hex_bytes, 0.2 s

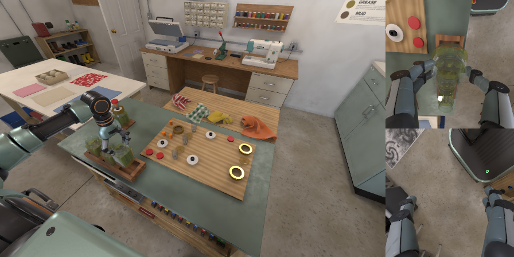R 281 949 -193, -2 98 -18, -50 15 85, 126, tips 0 -75 146, 12 74 147, -12 74 147. L -330 528 435, 0 100 0, -43 0 -90, 56, tips 0 37 145, 12 -36 146, -12 -36 146. Base. Camera 1588, 0 69 72, 100 0 0

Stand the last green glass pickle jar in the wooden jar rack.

80080080080080080000080080080080080080080080080080C7E9901800800800AB6800800800800800800800800800800800800
